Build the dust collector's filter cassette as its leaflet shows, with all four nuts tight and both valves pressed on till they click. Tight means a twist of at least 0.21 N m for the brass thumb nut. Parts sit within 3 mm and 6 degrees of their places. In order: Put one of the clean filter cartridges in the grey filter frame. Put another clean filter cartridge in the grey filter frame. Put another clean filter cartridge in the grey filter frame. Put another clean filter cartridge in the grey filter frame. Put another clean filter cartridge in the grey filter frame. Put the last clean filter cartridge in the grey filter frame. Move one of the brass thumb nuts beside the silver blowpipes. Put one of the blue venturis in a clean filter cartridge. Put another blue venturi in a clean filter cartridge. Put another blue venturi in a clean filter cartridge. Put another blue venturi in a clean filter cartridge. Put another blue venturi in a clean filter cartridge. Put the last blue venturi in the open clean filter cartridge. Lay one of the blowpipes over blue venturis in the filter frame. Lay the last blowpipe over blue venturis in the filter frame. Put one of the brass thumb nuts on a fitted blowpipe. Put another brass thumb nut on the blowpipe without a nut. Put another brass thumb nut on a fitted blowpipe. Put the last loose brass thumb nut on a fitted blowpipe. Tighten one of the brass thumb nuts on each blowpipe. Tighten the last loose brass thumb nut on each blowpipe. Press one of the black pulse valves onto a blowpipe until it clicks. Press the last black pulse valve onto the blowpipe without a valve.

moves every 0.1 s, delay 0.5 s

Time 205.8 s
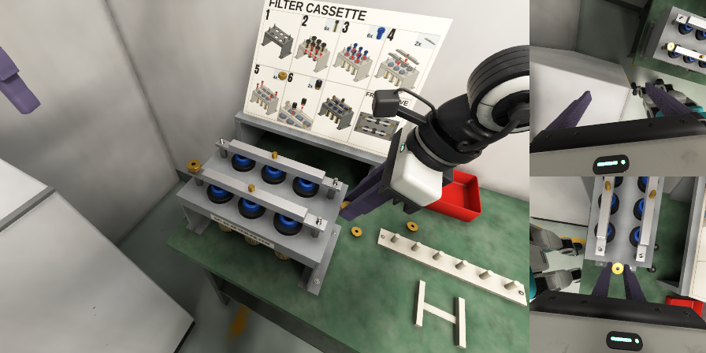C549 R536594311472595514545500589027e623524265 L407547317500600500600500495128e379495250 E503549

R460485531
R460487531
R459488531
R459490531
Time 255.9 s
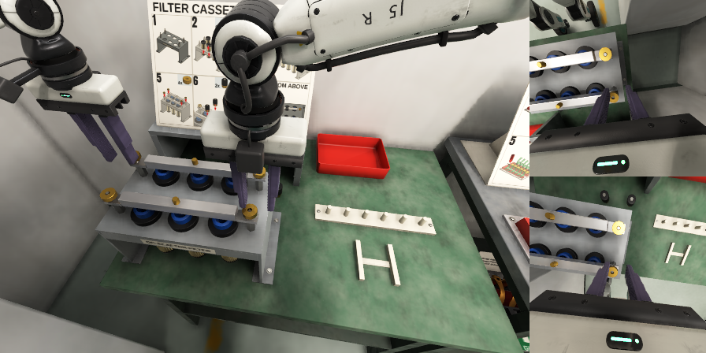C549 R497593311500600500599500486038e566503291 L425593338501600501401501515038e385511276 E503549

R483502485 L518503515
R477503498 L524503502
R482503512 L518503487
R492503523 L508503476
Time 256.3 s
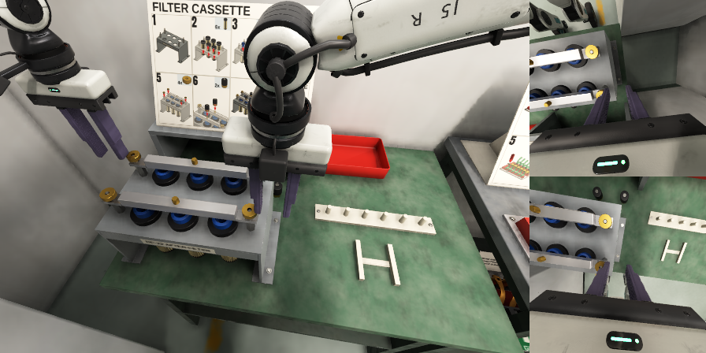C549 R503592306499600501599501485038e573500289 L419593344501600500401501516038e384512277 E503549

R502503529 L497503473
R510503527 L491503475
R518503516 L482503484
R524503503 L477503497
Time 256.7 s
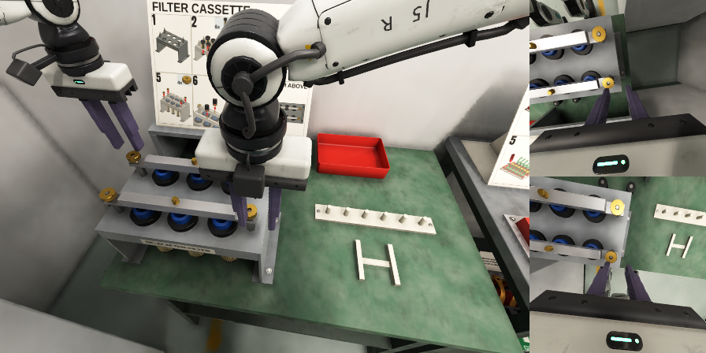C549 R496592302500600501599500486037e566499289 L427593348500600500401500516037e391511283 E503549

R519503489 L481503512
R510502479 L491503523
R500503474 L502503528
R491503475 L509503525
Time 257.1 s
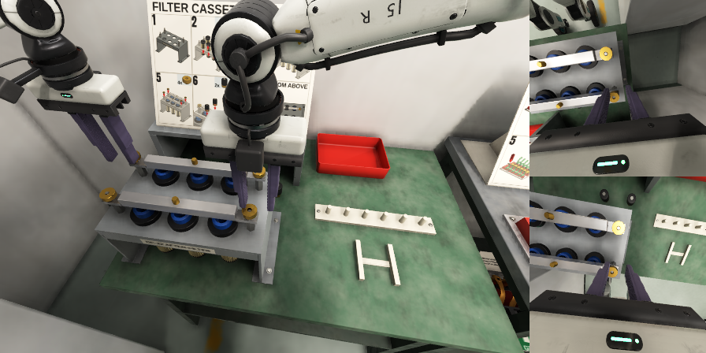C549 R498593311500600500599500486038e566503291 L425593338501600501401500515038e385510276 E503549

R482502485e480496501 L518503514
R477502497e476500503 L523503502501499501500
R481503512e482506506 L517503488
R492503523e491509506 L508503477e487500488
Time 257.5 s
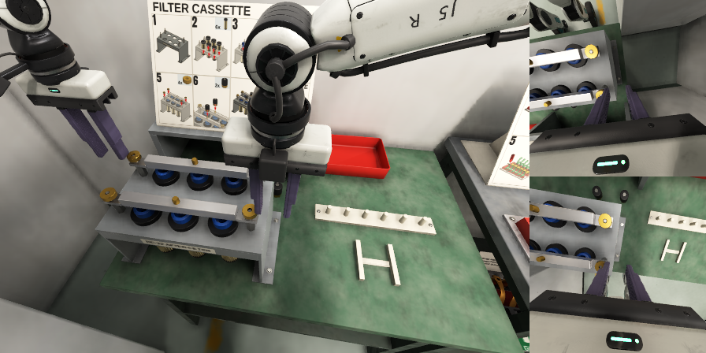C549 R504593306499600501599501485038e573501289 L419593344501600500401501516038e385512277 E503549

R503503528 L498503473
R511503527 L491503474
R520503516 L482503485
R525503503 L476503497
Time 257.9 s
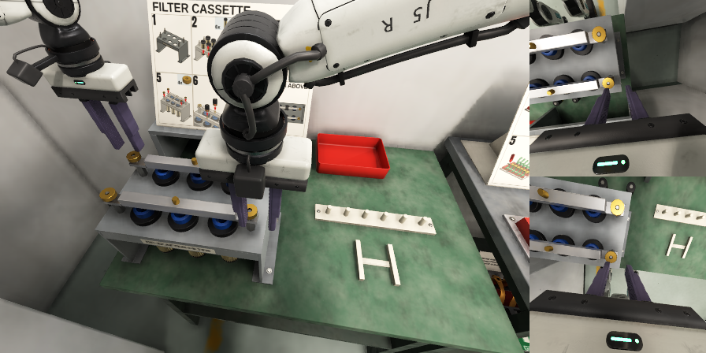C549 R496593302500600501599500485037e566499289 L427593348500600500401500515037e391511283 E503549

R520503488 L481503512
R510503478 L492503522
R500503474 L502503527
R492503475 L509503526
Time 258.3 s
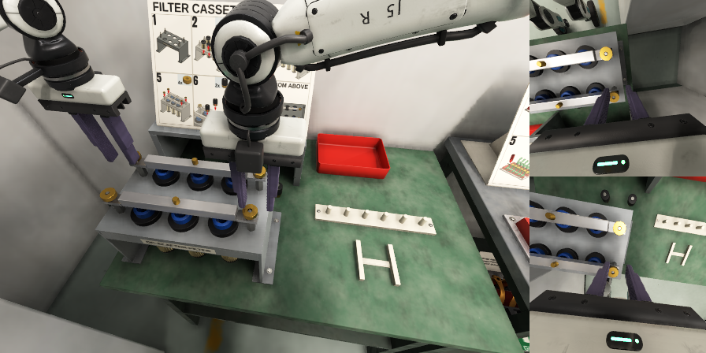C549 R497593311499600500599501486038e565502291 L425593338500600501401500515038e385511277 E503549

R483502484 L517503515
R477502497 L523503502
R482502513 L518503487
R492503524 L508503477
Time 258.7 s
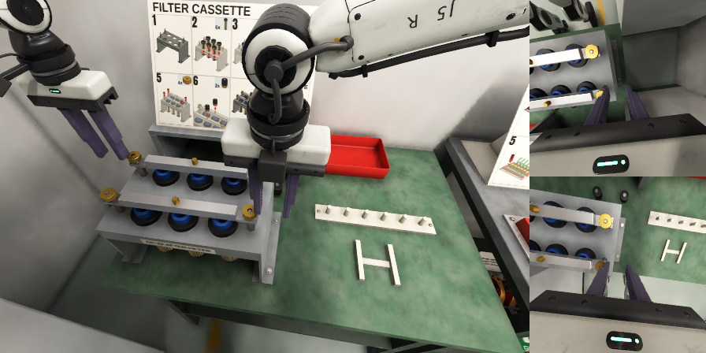C549 R503593306499600501599501485038e572500289 L419593344501600500401501515038e384512277 E503549

R502503528 L497503472
R511503526 L490503474
R520503516 L482503485
R524503503 L477503497
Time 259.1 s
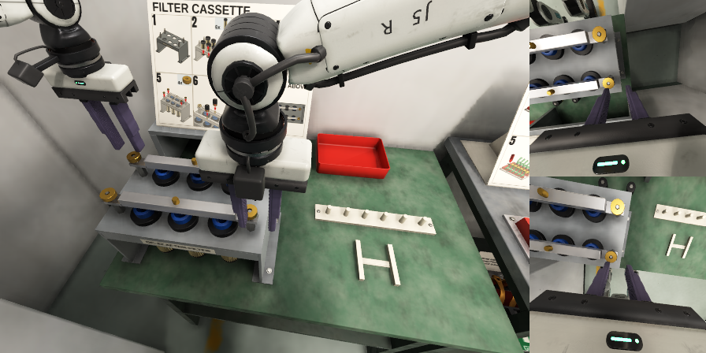C549 R496593301500600501599500485038e566499289 L427593348500600500401500515037e391512283 E503549

R519502489 L481503512
R511502479 L491503522
R500502475 L501503528
R491502476 L509503526
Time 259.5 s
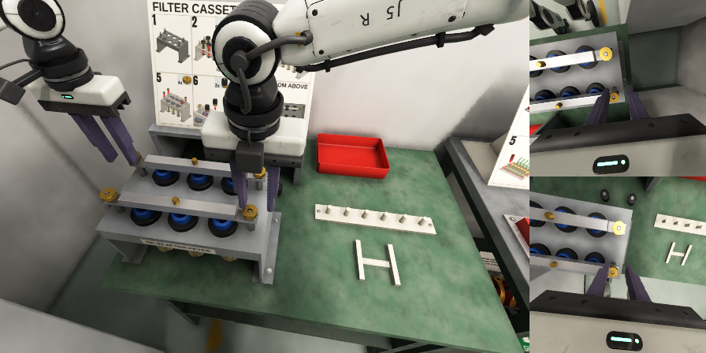C549 R498593311500600500599500486038e566503291 L425593338500600501401500515038e385511276 E503549

R482502485e481495500 L518503515
R477503498e476500503 L523503502
R482503513 L518503488
R492503524 L508503477
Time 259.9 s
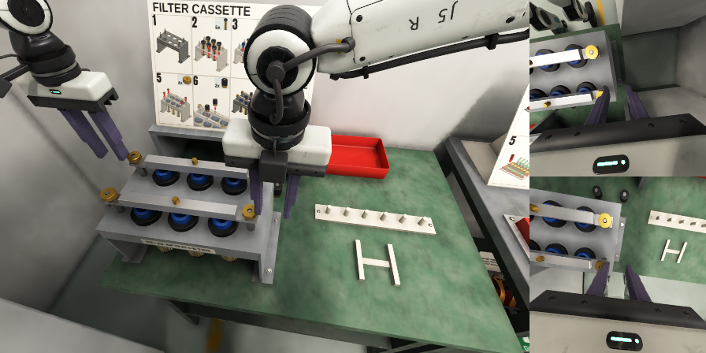C549 R503593306499600501599501485038e573501289 L419593343501600500401501515038e384512277 E503549

R502503529 L498503473
R510503527 L490503474
R520503516 L481503485
R526503503 L477503498
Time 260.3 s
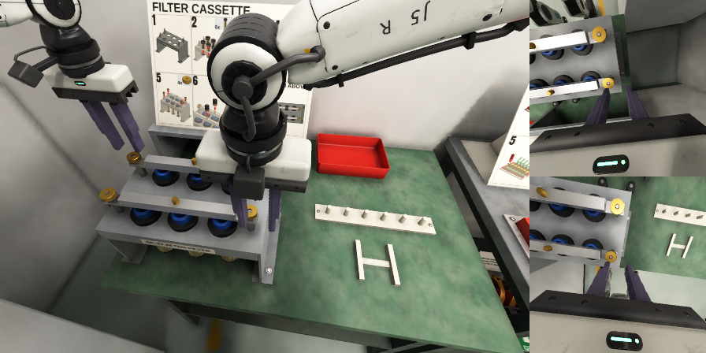C549 R496593301500600501599500486037e566499289 L426593348500600500401500515037e391511283 E503549

R520502489 L481503512
R510502479 L490503522
R499502474 L501503527
R492503476 L509503525
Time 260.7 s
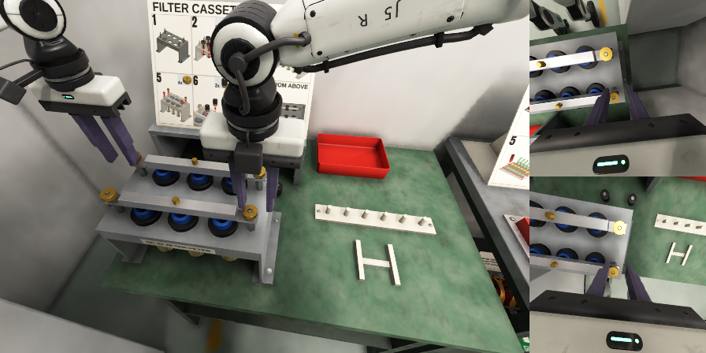C549 R497593311500600500599500486038e565503291 L425593338500600501401500515038e386510277 E503549

R483503486 L517503514
R476502498 L523503502
R481503513 L517503487
R492503523 L507503478
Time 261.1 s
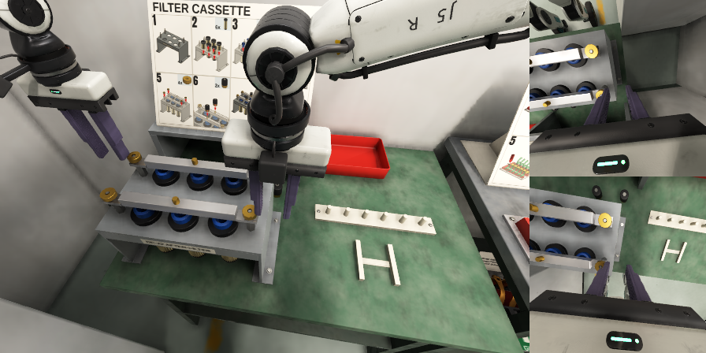C549 R503593306499600501599501485038e573501289 L419593344501600500401501515038e385512277 E503549

R503503529 L497504474
R510503528 L491504475
R518503517 L482504484
R524503503 L476503497
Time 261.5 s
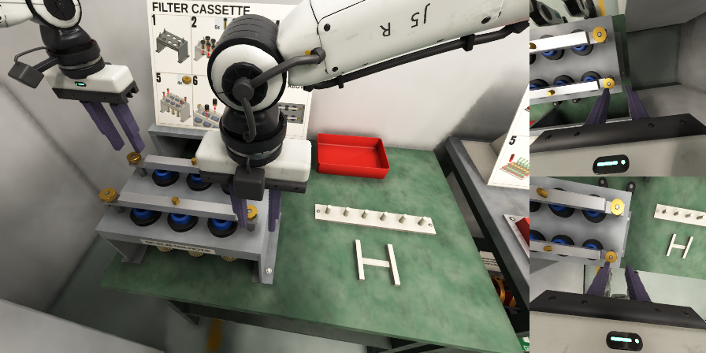C549 R496593301500600501599500486038e566500289 L427593347500600500401500515038e391511283 E503549

R519503489e517492493 L481503512
R510502479e508490493 L492503522
R500503475e500491495 L501503528
R492503475 L508503526
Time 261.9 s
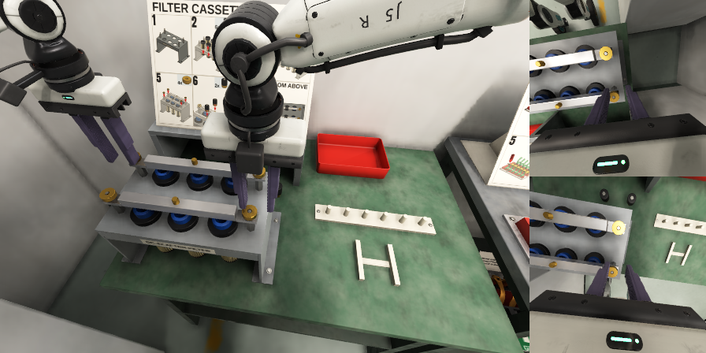C549 R497593311500600500599500486038e566503291 L425593338500600502401500515038e385510276 E503549

R483502485 L517503515
R477502498 L522503503
R484503512 L515503489
R495503521 L505504479
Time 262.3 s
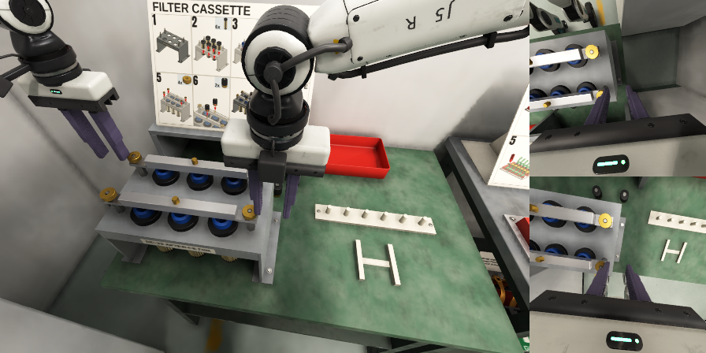C549 R503593306500600501599501485038e572501289 L419593343501600500401501515038e385511277 E503549

R502503517 L499504484
hold
L499504498
hold
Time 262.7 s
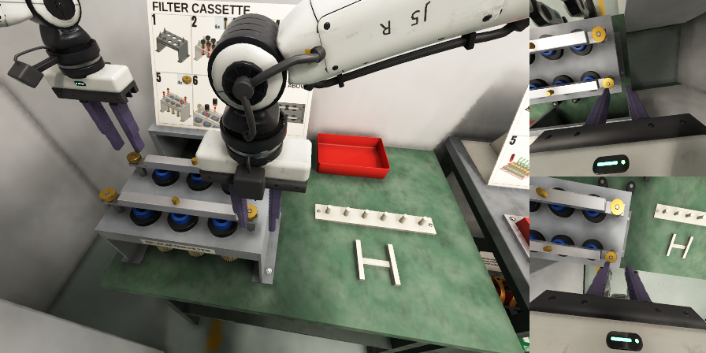C549 R496593302500600501599500485037e566499289 L426593348500600500401500515037e392511283 E503549

R502503504 L499503497
R504503513 L497503488
R508503522 L493503480
R516503517 L484503485
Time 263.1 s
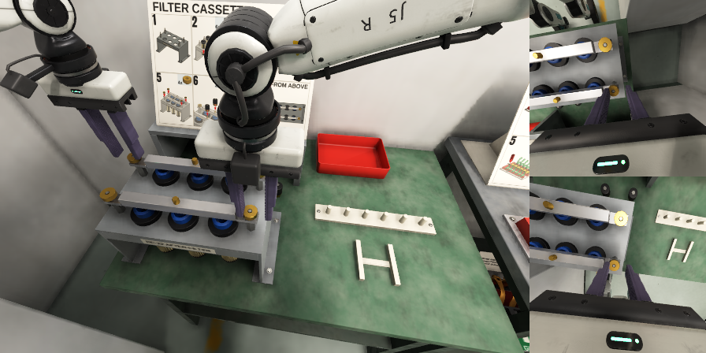C549 R496593306500600500599500486038e565501290 L427593343500600501401500515038e389510280 E503549

R523503505 L477503497
R519503491 L481503512
R510503480 L491503522
R500503475 L500503528
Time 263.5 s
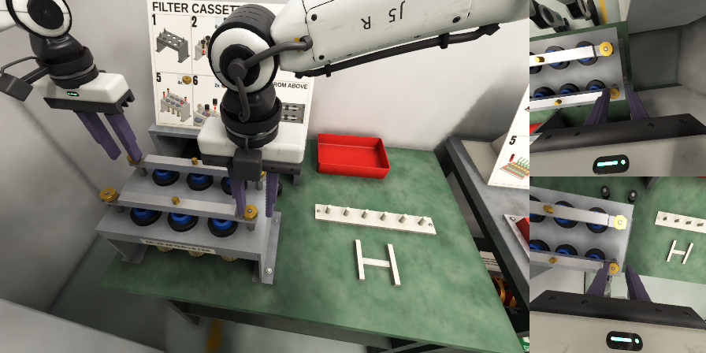C549 R496593309500600499599500486038e565502290 L426593340500600501401500515038e387510278 E503549

R492503475 L508503527
R483503484 L517503516
R477503497 L522503503
R481503511 L516503487
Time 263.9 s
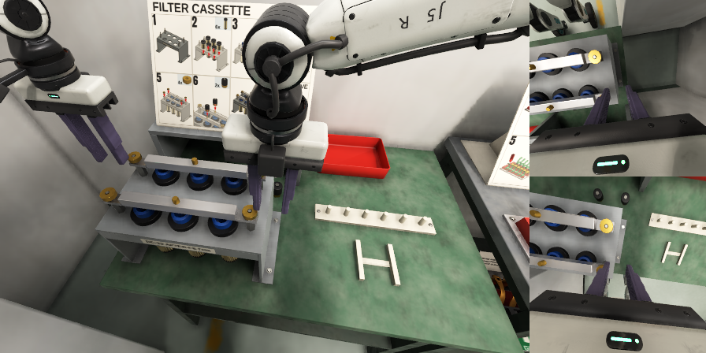C549 R503593309499600501599501486038e572502290 L419593341500600500401500515038e384511275 E503549

R491503522 L507503476
R502503528 L498503472e481502483
R511503527 L491503475
R520503516 L482503486
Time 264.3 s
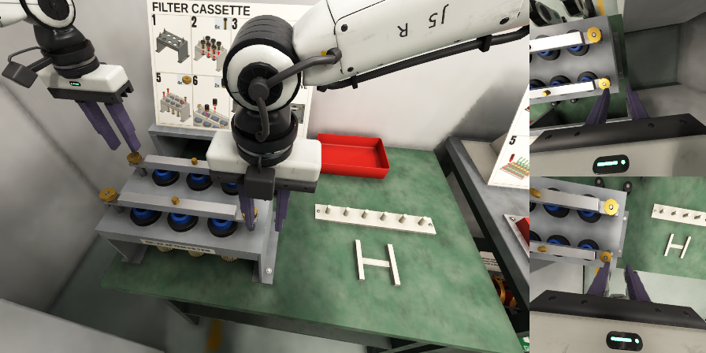C549 R499593301500600501599500485037e569500289 L424593349500600500401500515037e391511283 E503549

R524503504 L476503498
R519503490 L481503512
R510503478 L491503523
R500503473e499489494 L501503528
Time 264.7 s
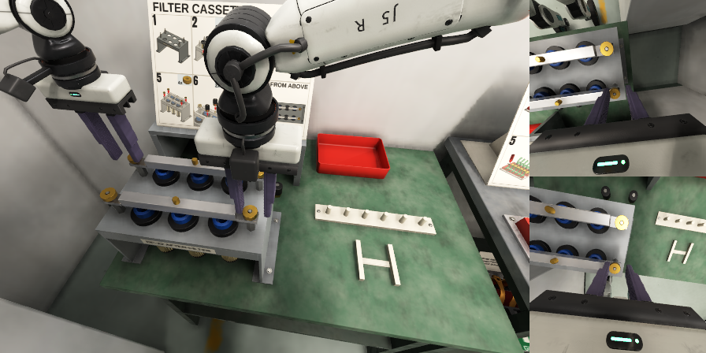C549 R496594309500600500599500486038e564503291 L427594340500600501401500515038e388510279 E503549

R492503474 L508503525
R482502483 L517503515
R476502495 L522503503
R482503510 L517503488
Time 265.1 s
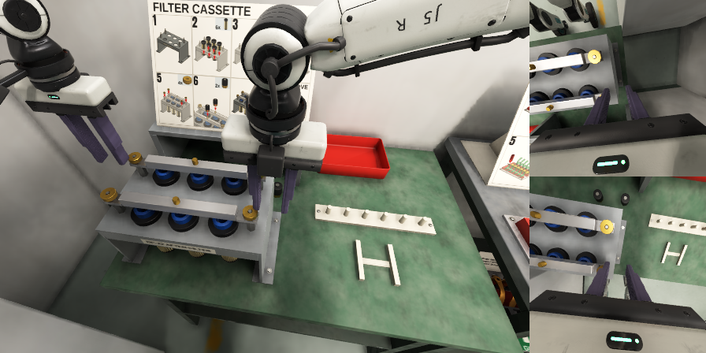C549 R503594309499600501599501485038e572503290 L419594341501600500401501515038e383512275 E503549

R493503520 L507503477
R500503518 L497503473
R501503508 L490503474
L482503484
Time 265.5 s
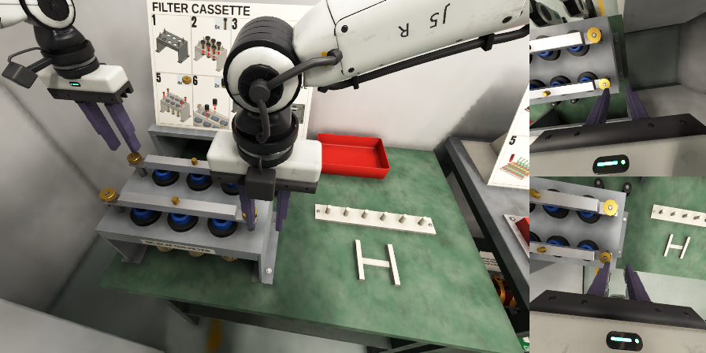C549 R499594301501600501599500485036e569499288 L424594348500600500401500515037e390512283 E503549

L476503497
L481503512
L491503523
L500503529
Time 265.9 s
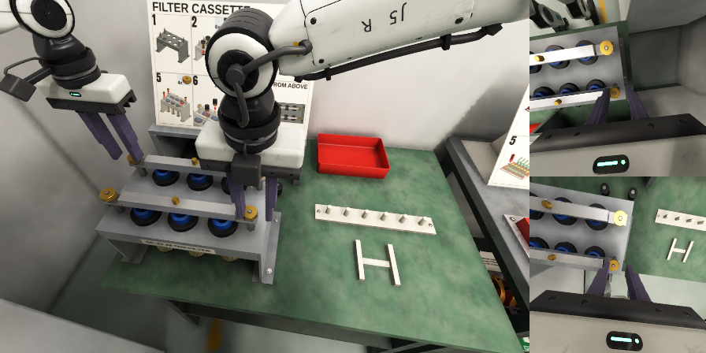C549 R496594306500600500599500486038e565501290 L426594340500600501401500515038e387510279 E503549

L508503528
L518503517
L523503504
L517503489
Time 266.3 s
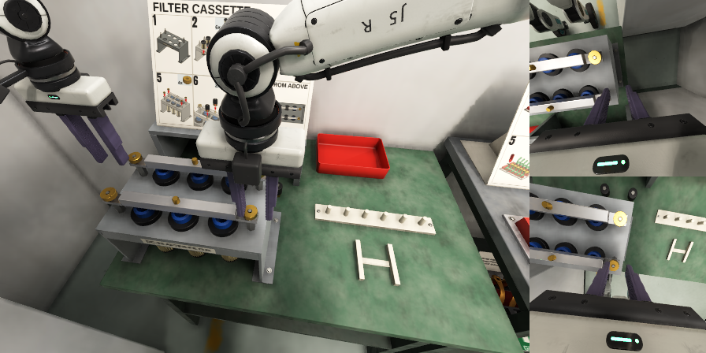C549 R496594307500600500599500486038e565502291 L419594341501600500401501515038e383512275 E503549

L505503480
L499503484
L499503492
hold
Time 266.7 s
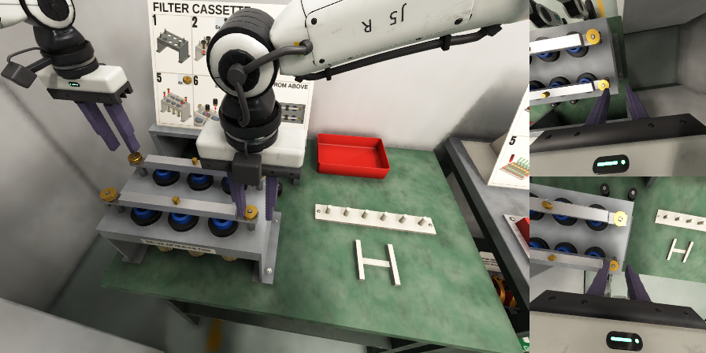C549 R496594306500600500599500486037e565502290 L424594348500600499401500515036e391512283 E503549

hold
L496503488
L493503479
L483503484
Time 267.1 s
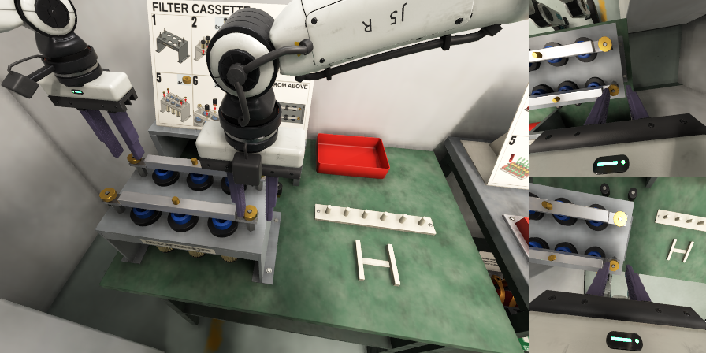C549 R496594306500600500599500486038e565502290 L427594343500600501401500515038e389510280 E503549

L476503497
L481503513
L491503523
L500503529
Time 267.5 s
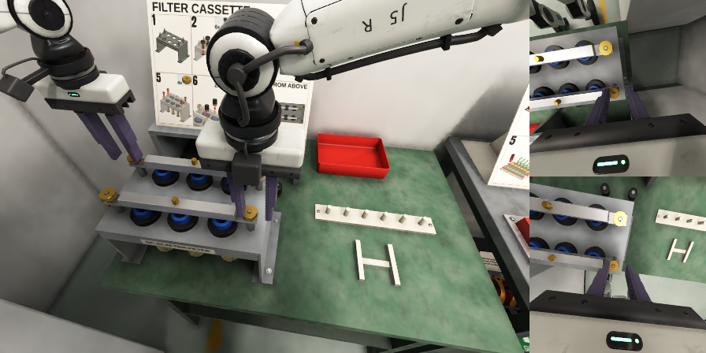C549 R496594306500600500599500486038e565502290 L426594340501600502401500515038e387510278 E503549

L508503528
L518503517
L524503505
L518503490
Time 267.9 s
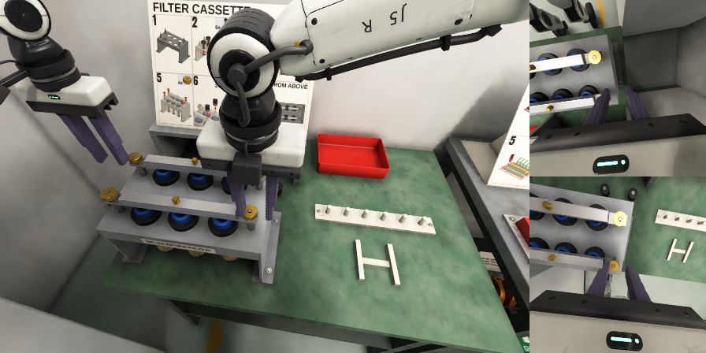C549 R496594307500600500599500486038e565502291 L419594341501600500401501515038e384511276 E503549

L506503480
L499503483
hold
hold
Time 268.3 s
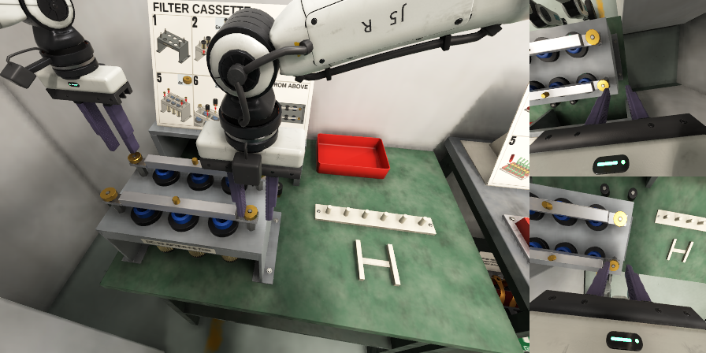C549 R496594306500600500599500486037e565502291 L424594348500600499401500515037e391511283 E503549

hold
R495500504500493500500 L504501498499492500500
R491498504500483500500 L509498497499483500500
R493498502501470500500 L508498499500470500500
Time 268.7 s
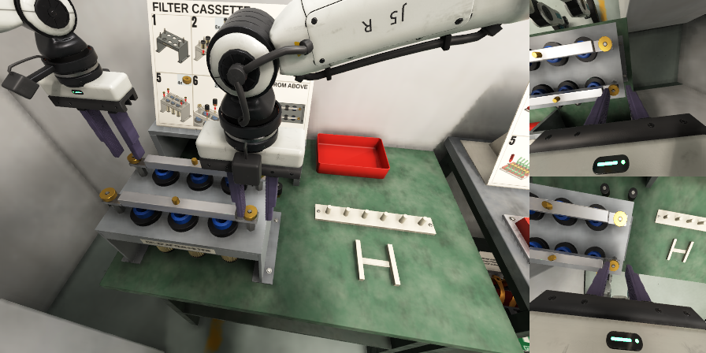C549 R496594306500600500599500486037e565502290 L427594343500600502401500515038e389510280 E503549

R498498501501459500500 L503498500500460501500
R500499500500455500500 L500499499500455500500
R500500500500455500500 L500499500500454500500
R500500500500454500500 L500500500500454500500
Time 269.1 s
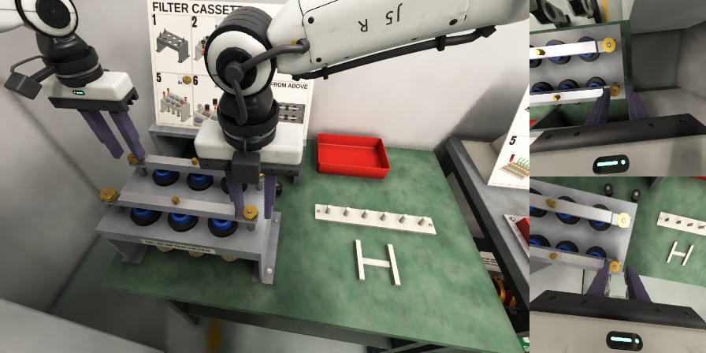C549 R495593307500600500600500494038e565502290 L428594342500600500400500506037e389509280 E503549

R500500500500454500500e502508503 L500500500500454500500
R500501500500454500500 L500500500500454500500
R499500500500454500500 L500500500500454500500
R500500500500454500500 L500500501500454500500
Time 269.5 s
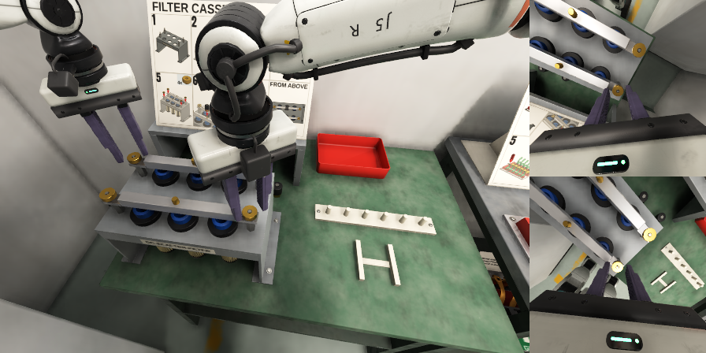C549 R493593307500600500586500552038e565507293 L429593342500600500414500449038e391506280 E503549

R500501500500456500500 L500501500500456500500
R500505500500466500500 L500505500500466500500e502499501
R500508500500478500500 L500508500500477500500e497507503
R500507500500489500500 L499506500500489500500e495508502
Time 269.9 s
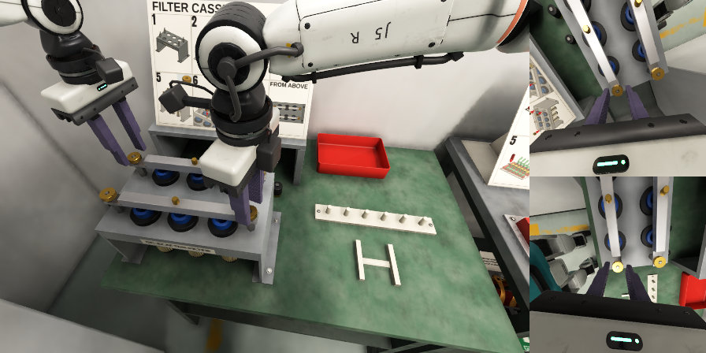C549 R493593307500600500532500595038e566511294 L429593342500600500467500406038e393503280 E503549

R500503500500496500500 L500502500500497500500
R500500500
R500500500500500500462 L500500500500500500462
hold
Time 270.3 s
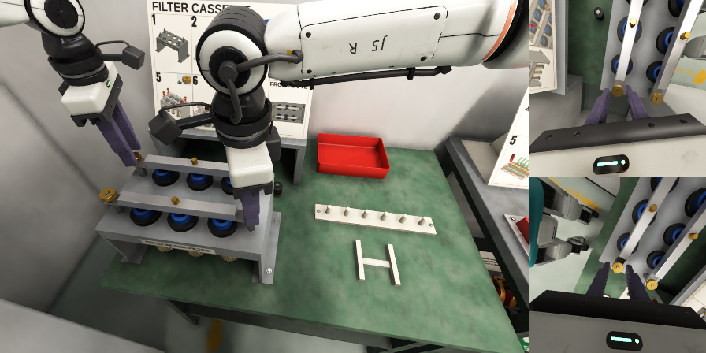C549 R493594307500600500476500597038e567515296 L429594342500600500524500403038e395501280 E503549

R500500500
hold
hold
hold
